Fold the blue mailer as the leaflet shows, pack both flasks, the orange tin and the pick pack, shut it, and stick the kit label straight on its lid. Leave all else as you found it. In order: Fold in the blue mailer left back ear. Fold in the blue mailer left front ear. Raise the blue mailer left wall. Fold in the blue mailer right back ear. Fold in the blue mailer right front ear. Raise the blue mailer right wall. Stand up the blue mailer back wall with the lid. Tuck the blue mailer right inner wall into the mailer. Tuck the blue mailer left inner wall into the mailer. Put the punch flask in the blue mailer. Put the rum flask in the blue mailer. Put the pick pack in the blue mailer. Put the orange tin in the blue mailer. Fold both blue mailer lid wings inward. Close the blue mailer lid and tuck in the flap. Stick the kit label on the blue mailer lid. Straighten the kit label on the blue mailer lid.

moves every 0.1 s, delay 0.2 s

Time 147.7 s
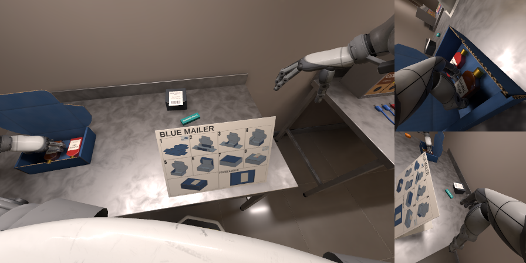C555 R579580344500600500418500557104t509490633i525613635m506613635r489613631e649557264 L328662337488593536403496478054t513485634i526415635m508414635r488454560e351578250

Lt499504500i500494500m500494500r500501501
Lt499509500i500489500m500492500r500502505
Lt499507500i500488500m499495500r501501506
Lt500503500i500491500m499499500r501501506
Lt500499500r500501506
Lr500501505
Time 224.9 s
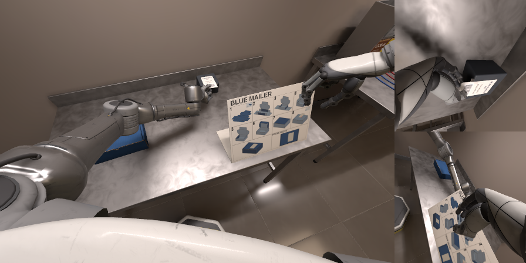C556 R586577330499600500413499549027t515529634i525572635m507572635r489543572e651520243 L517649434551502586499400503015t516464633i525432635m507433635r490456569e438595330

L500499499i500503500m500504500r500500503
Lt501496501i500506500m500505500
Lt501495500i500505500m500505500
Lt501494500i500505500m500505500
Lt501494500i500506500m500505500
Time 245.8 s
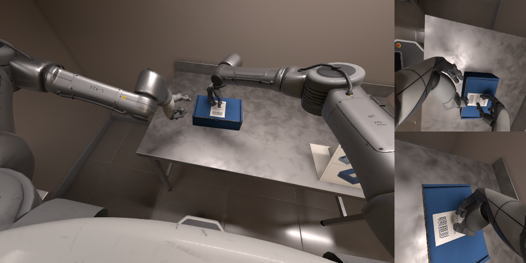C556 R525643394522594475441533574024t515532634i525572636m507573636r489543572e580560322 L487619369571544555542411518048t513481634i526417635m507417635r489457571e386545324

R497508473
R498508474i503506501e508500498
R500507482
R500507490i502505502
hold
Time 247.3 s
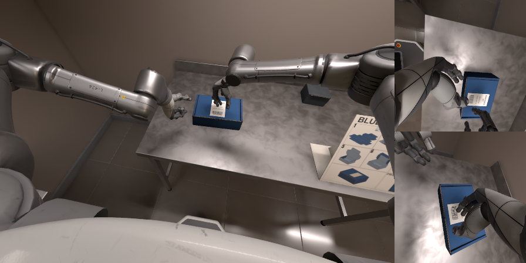C556 R532627378522594474441534573041t514523635i526580636m507579636r489543572e599546317 L488618369571544555542411518048t513481634i526417635m507417635r489457571e386544324

R546483485
R545482486
R545481486e528487478
R542482486e525486478
R527489491e514492487
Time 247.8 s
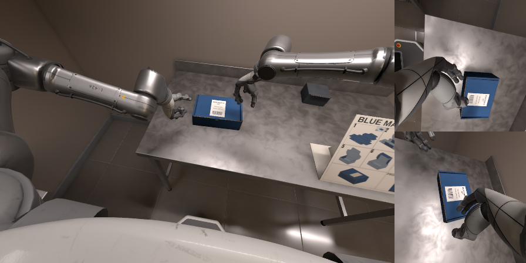C556 R555617371521594474441534573049t513519634i526583636m507583636r489543572e617539305 L487619369571544555542411518048t513481634i526417635m507417635r489457571e386544324

R511496496e503498497
hold
hold
hold
hold
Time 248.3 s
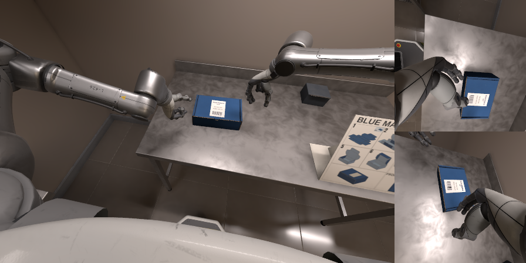C556 R565614369522594473441534573049t513519634i526583636m507583636r489543572e625535299 L487619369570544555542411518048t513481634i526417635m507417635r489457571e386545324

hold
hold
hold
hold
hold
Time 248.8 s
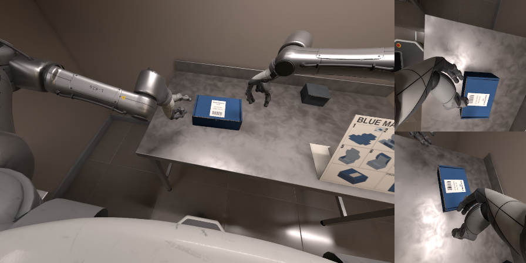C556 R565614369522594473441534573049t513519634i526583636m507583636r489543572e625535299 L487619369570544555542411518048t513481634i526417635m507417635r489457571e386545324

hold
hold
hold
hold
hold
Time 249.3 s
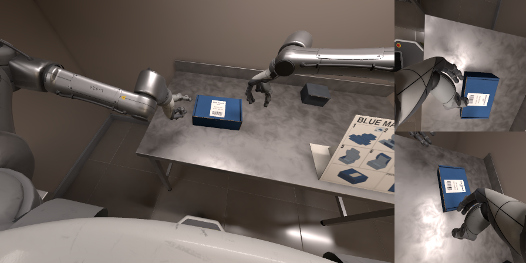C556 R565614369522594473441534573049t513519634i526583636m507583636r489543572e625535299 L487619369570544555542411518048t513481634i526417635m507417635r489457571e386545324

done
